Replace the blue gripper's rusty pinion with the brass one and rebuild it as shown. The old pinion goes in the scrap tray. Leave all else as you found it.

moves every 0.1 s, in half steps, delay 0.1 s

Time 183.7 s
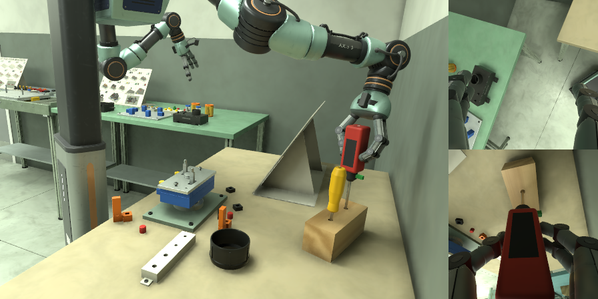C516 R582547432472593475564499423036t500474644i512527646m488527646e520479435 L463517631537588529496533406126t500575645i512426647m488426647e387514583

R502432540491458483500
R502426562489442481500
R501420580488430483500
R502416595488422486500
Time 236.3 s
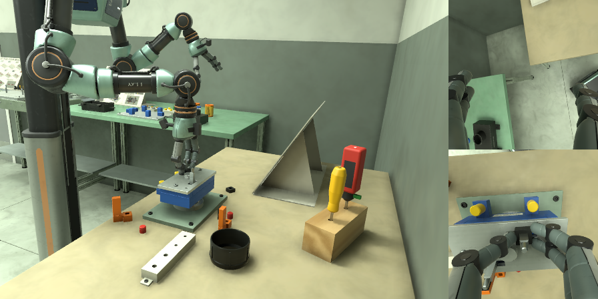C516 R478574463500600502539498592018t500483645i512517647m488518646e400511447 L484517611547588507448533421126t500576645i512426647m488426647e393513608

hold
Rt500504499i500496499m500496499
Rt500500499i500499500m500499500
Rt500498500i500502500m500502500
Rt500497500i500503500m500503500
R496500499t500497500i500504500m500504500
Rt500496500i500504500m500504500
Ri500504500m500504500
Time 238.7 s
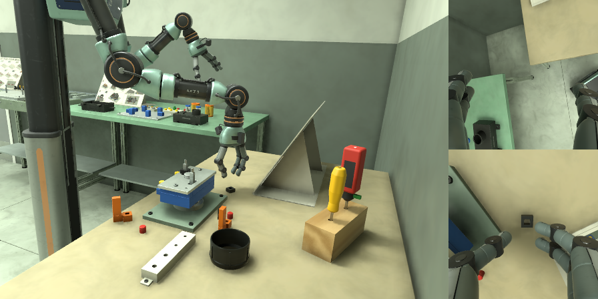C516 R511585487499600500576501565030t500476646i512523647m488523647e434510476 L484517611547588507448533421126t500576645i512426647m488426647e393513608

R498512499
R497502500500500500500
hold
R498498499
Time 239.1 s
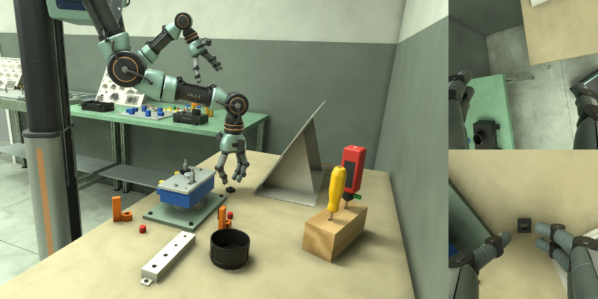C516 R511590487500600500576500564030t500476646i512523647m488523647e436509477 L484517611547588507448533421126t500576645i512426647m488426647e393513608

R498506499500502500500
R499518502500506500500
R498524503500506500500
R496522502
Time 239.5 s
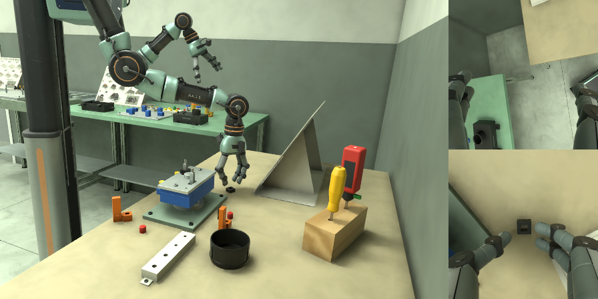C516 R512593488499600500578501562030t500476646i512523647m488523647e437508477 L484517611547588507448533421126t500576645i512426647m488426647e393513608

R497520500
R498518499
R498514499
hold
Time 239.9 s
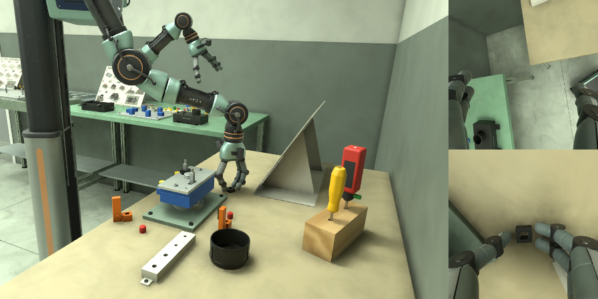C516 R511597488499600500578501562030t500476646i512523647m488523647e439507478 L484517611547588507448533421126t500576645i512426647m488426647e393513608

hold
hold
Rt500505500i500496500m500496500
hold
Rt500505500i500495500m500496500
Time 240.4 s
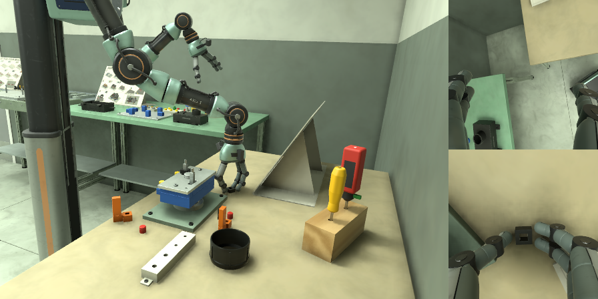C516 R511597488499600500578501562027t500478646i512521646m488522646e439507478 L484517611547588507448533421126t500576645i512426647m488426647e393513608

Rt500505500i500495500m500496500
Rt500505500i500496500m500496500
Rt500501500i500499500m500496500
Rt500503499i500498500m500499500
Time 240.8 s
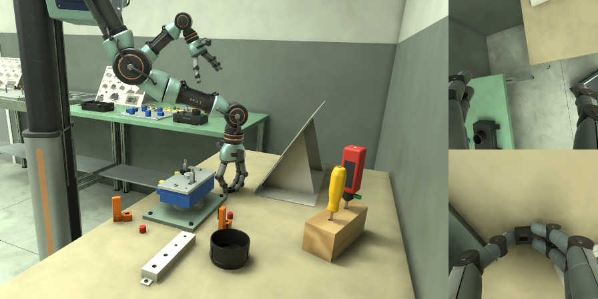C516 R511597488499600500578501562020t500482646i512518647m488518647e439507478 L484517611547588507448533421126t500576645i512426647m488426647e393513608

Rt500506497i500496498m500497498
Rt500510496i500493498m500495498
Rm500494498
hold
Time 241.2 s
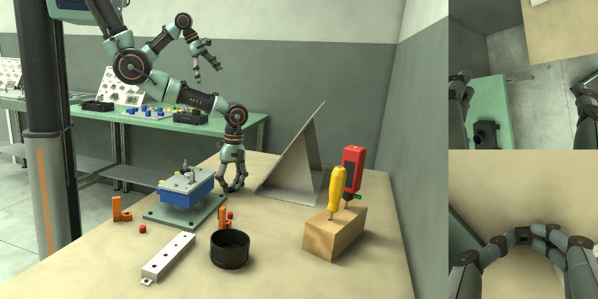C516 R511597488499600500578501562018t500483645i512517646m488518646e439507478 L484517611547588507448533421126t500576645i512426647m488426647e393513608

hold
R497488500
R498472499500504500500
R495446493501516498500
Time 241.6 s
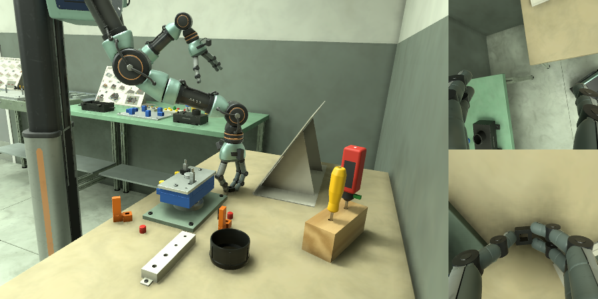C516 R511595488499600500579501561018t500483645i512517647m488518646e438508477 L484517611547588507448533421126t500576645i512426647m488426647e393513608

R487424485500530500500
R471408462500548500500
R459400439500564500500
R446406420499570502500
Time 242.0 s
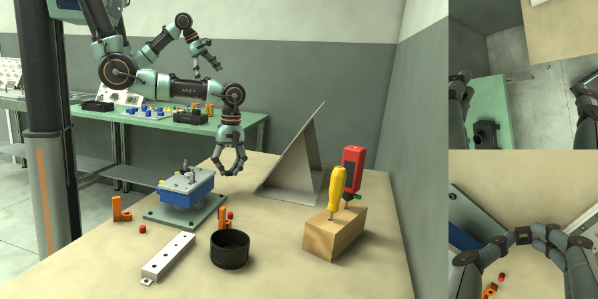C516 R507579483500600500593500538018t500483645i512517647m488518646e431511474 L484517611547588506448533421126t500576645i512426647m488426647e393513608

R439420409499570502500
R435436401502570501500
R437446399502568501500
R442456406500558503500
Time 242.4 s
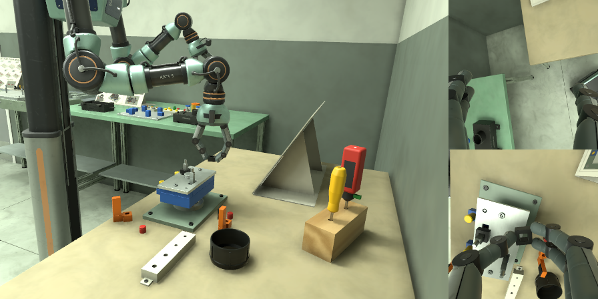C516 R495564463500600500599500488018t500483645i512517647m488518646e418512454 L484517611547588506448533421126t500576645i512426647m488426647e393513609

R451468421499542502500
R463478440500522500500
R477486461
R486494482
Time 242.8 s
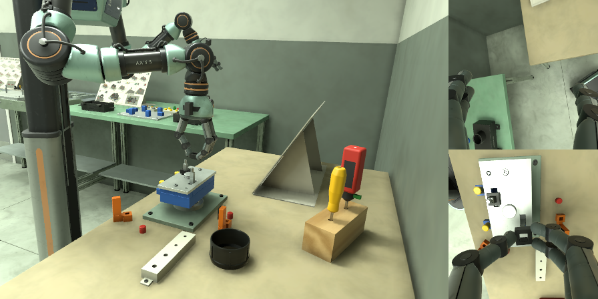C516 R486558448500600500593500463018t500483645i512517647m488518646e409502429 L484517611547588507448533421126t500576645i512426647m488426647e393513608

hold
R497498500499500502500
hold
hold
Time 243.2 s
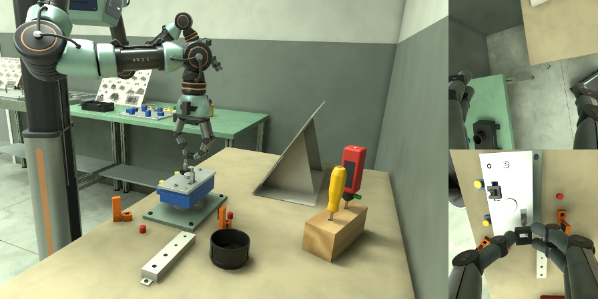C516 R485557446499600500593501463018t500483645i512517647m488518646e408500425 L484517611547588507448533421126t500576645i512426647m488426647e393513608

R499514502499504494500
R498528503499506492500
R496530502499504494500
R496524502t500507498i500493497
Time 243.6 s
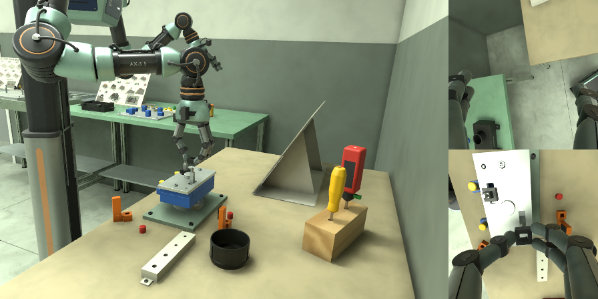C516 R485562447503600500592497460018t500483645i512517647m488518646e406501427 L484517611547588507448533421126t500576645i512426647m488426647e393513608

R499518502
R499516502
R499518502
R497524500
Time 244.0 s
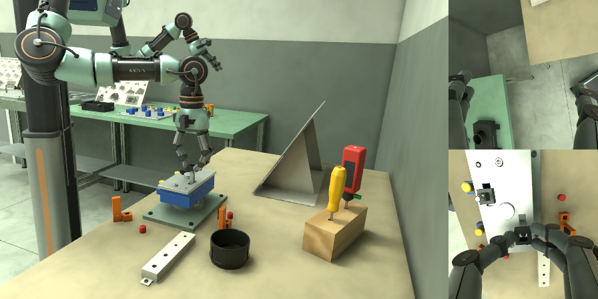C516 R485566447503600500592497460018t500482646i512517646m488518646e406502429 L484517611547588507448533421126t500576645i512426647m488426647e393513608

R497526500
R497524500
R497524500
R499524502
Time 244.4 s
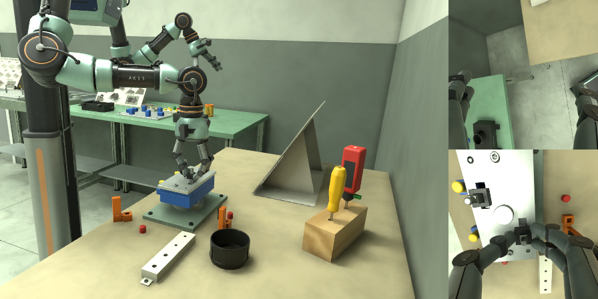C516 R485572447503600499592497460018t500482646i512517646m488518646e405504432 L484517611547588507448533421126t500576645i512426647m488426647e393513608

R499514502
hold
Rt500509497i500494498
hold
Rt500506498i500495499m500496499
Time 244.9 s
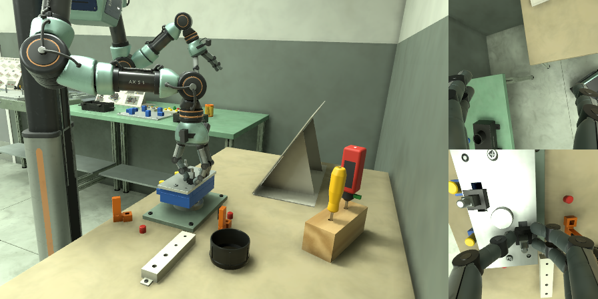C516 R485574447503600499592497460018t500483645i512517646m488518646e405505434 L484517611547588507448533421126t500576645i512426647m488426647e393513608

Rt500502500i500498500m500498500
Rt500499500i500501500m500501500
Rt500497500i500502500m500502500
Rt500496500i500503499m500503499
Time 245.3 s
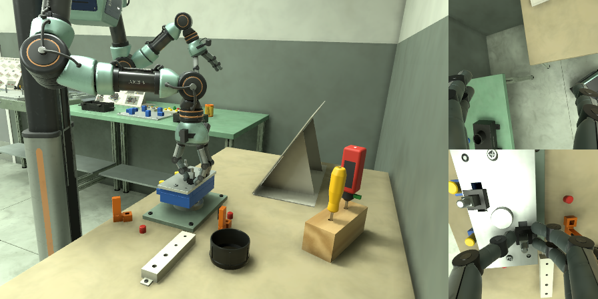C516 R485574447503600499592497460020t500482645i512519647m488519647e405505434 L484517611547588507448533421126t500576645i512426647m488426647e393513608

Rt500495500i500503499m500504499
Rt500495501m500503500
Rt500495501m500501500
R496496499t500495501
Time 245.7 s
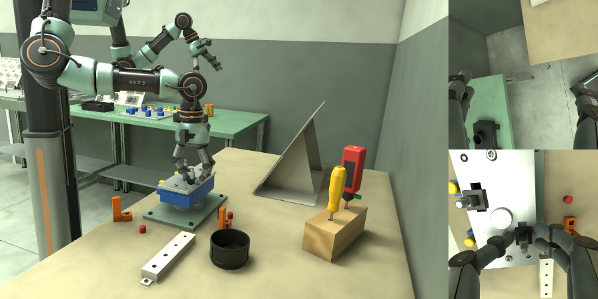C516 R485574447503600499592497460025t500480645i512522646m488523646e405505434 L484517611547588507448533421126t500576645i512426647m488426647e393513608

R496478499
R495458496500504500500
R482446481500518500500i500500501
R460450464500534500500t500501500i500501501m500501500
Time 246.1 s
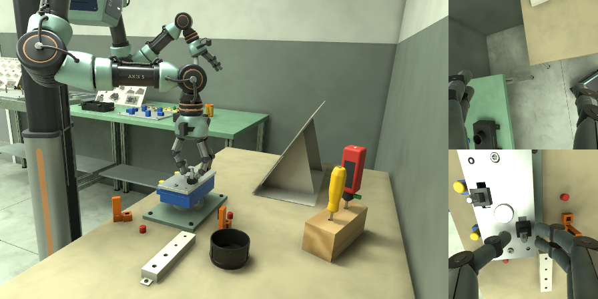C516 R484569446503600499591497458030t500475646i512522646m488522646e405504431 L484517611547588507448533421126t500576645i512426647m488426647e393513608

R427480453500552503500t500501500
R400518452502564504500
R384540463503568502500
R385542478503566502500
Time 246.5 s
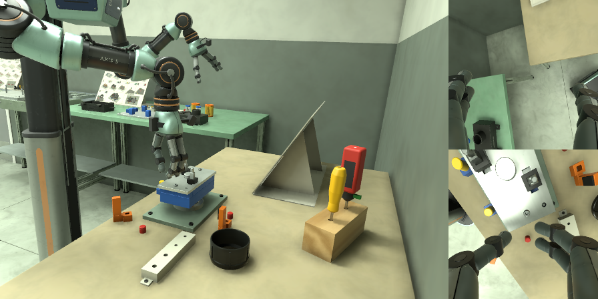C516 R468567436501600499567498426030t500476646i512523647m488523646e397488413 L484517611547588507448533421126t500576645i512426647m488426647e393513608

R395544491502552501500
R419540500500530500500
R446538504502514501500
R468534502
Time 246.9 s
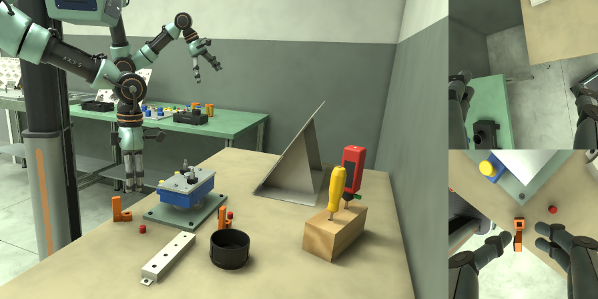C516 R448577435500600500540500408030t500476646i512523647m488523646e386478408 L484517611547588507448533421126t500576645i512426647m488426647e393513608

R486520502
hold
hold
hold
hold
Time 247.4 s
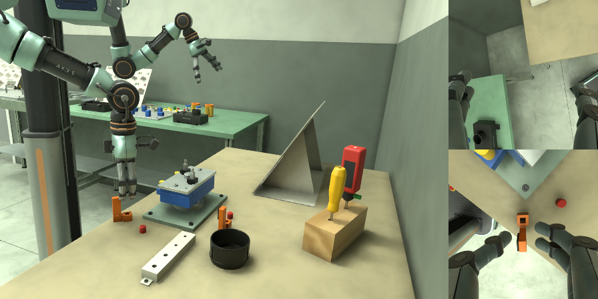C516 R445581435500600500539501408030t500476646i512523647m488523646e382481411 L484517611547588507448533421126t500576645i512426647m488426647e393513608

hold
R499516502498500499500
R500532503
R500542503
R499542502
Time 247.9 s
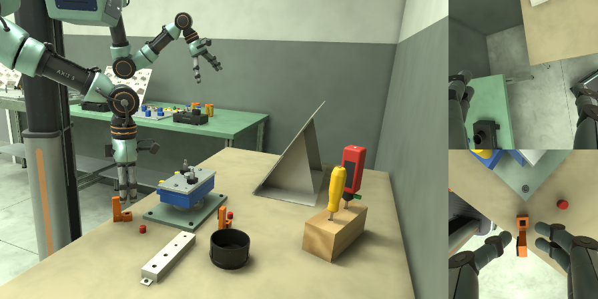C516 R445584435500600500539500408030t500476646i512523647m488523646e380485415 L484517611547588507448533421126t500576645i512426647m488426647e393513608

R496542502
R497536500
R499530502
R499522502
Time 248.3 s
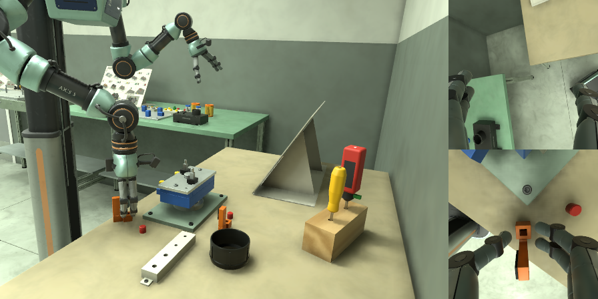C516 R445594435500600500539500408030t500476646i512523647m488523646e379494424 L484517611547588507448533421126t500576645i512426647m488426647e393513608

R498512499
hold
R497500500
hold
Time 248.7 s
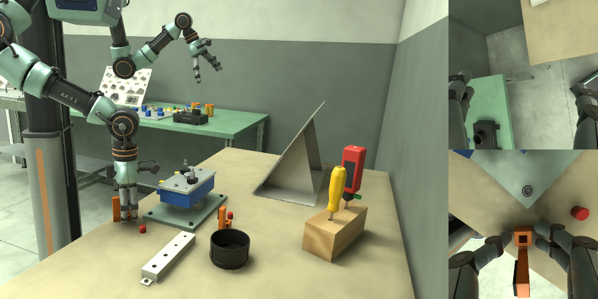C516 R445597435500600500539500408030t500476646i512523647m488523646e380495425 L484517611547588507448533421126t500576645i512426647m488426647e393513608

Rt500504500i500496500m500497500
Rt500505500i500495500m500496500
Rt500505500i500495500
Rt500505500i500495500m500496500
Rt500505500i500495500m500496500
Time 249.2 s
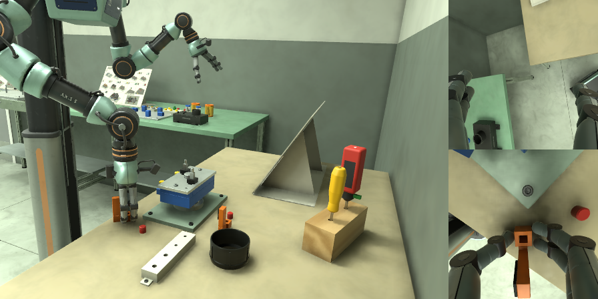C516 R445597435500600500539500408022t500480646i512519647m488520646e380495425 L484517611547588507448533421126t500576645i512426647m488426647e393513608

Rt500500499i500499500m500496501
Rt500502499i500498499m500501500
Rt500506498i500495498m500498499
Rt500511497i500492498m500495498
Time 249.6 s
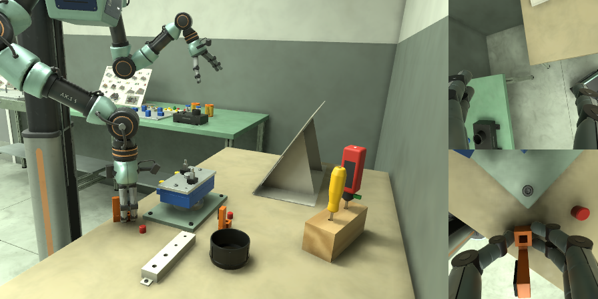C516 R445597435500600500539500408020t500481646i512518647m488518647e380495425 L484517611547588507448533421126t500576645i512426647m488426647e393513608

Rt500512496i500491497m500492497
Ri500490497
Rt500511496m500491497
hold
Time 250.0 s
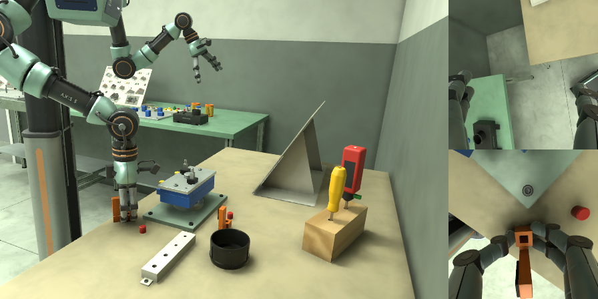C516 R445597435500600500539500408018t500483645i512517647m488518646e380495425 L484517611547588507448533421126t500576645i512426647m488426647e393513608

hold
R500486500
R500472500
R503454502500504500500
R510436503500512500500
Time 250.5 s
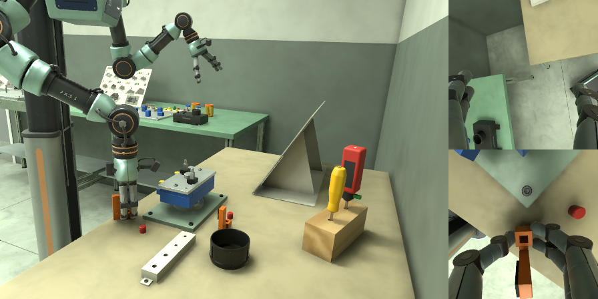C516 R445594435500600500539500408017t500483645i512517647m488518646e379493423 L484517611547588507448533421126t500576645i512426647m488426647e393513608

R531418506500528500500
R554406512500544500500
R576408519500552500500
R588420524500554500500
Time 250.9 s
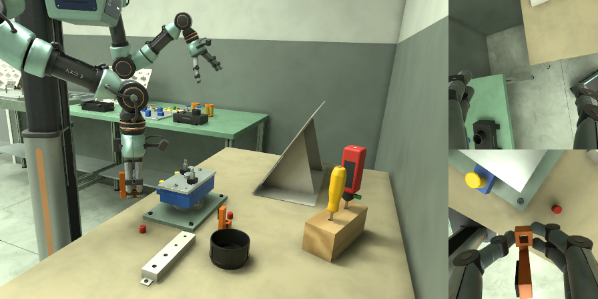C516 R452578436500600500521500402017t500483645i512517647m488518646e385485413 L483517611547588507448533421126t500576645i512426647m488426647e393513608

R595432528500552500500
R595438531500550500500
R582450529500544500500
R569462526500538500500
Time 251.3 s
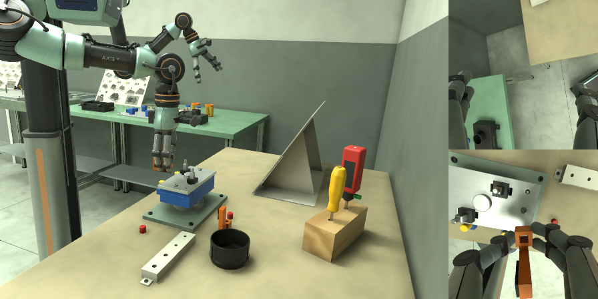C516 R472563442500600500482500402017t500483645i512517647m488518646e398491416 L484517611547588507448533421126t500576645i512426647m488426647e393513608

R551474520500524500500
R534482514500514500500
R515490507
hold
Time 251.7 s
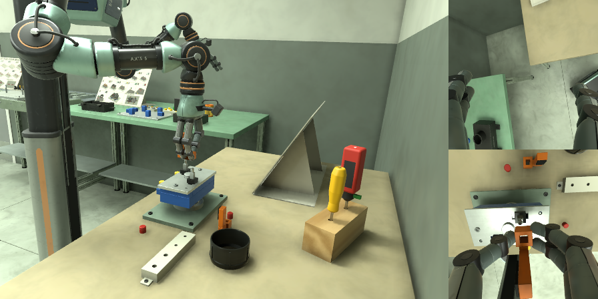C516 R484557446499600500463500407017t500483645i512517647m488518646e408499424 L484517611547588507448533421126t500576645i512426647m488426647e393513608

R497498500
hold
R499500502498500499500
R500514503
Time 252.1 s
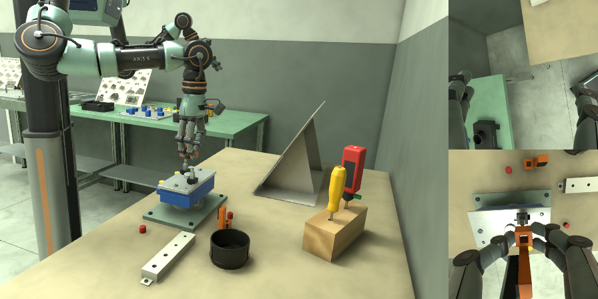C516 R485557446500600500462500407017t500483645i512517647m488518646e409499425 L484517611547588507448533421126t500576645i512426647m488426647e393513608

R500528503497502500500
R498530503
R498522503
R497518500
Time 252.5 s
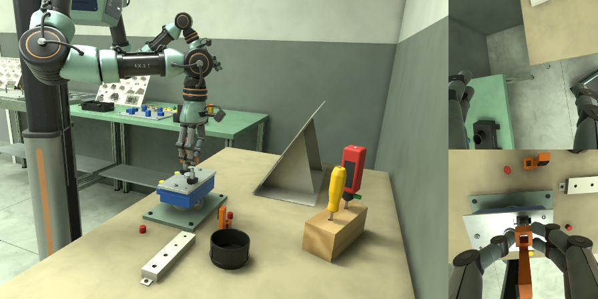C516 R485562447499600498461498408017t500483645i512517647m488518646e408502429 L484517611547588507448533421126t500576645i512426647m488426647e393513608

R498514499
R497518500
R499522502
R499526502
